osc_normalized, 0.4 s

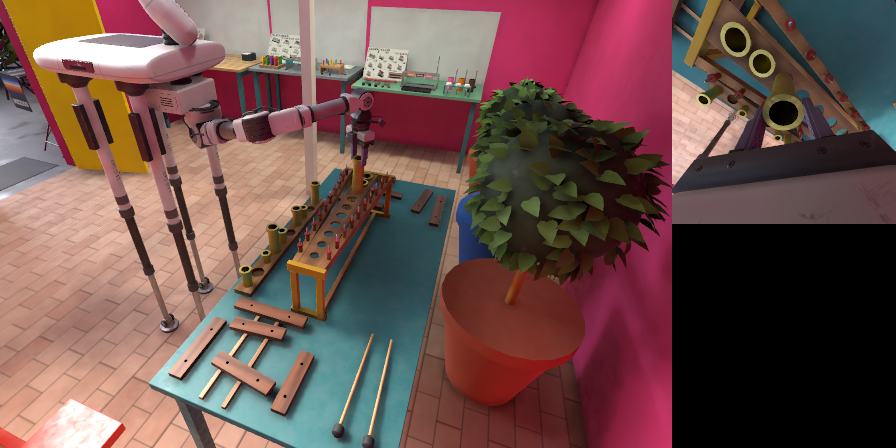R 812 134 350, 0 0 -100, 82 -57 0, 50. Base. Camera 1175 -1061 933, -29 76 -58, 93 36 1

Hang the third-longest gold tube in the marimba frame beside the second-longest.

[-0.001, 0.000, -0.491, 0.000, 0.000, 0.000, 0.32, 0.000, 0.000, 0.000]
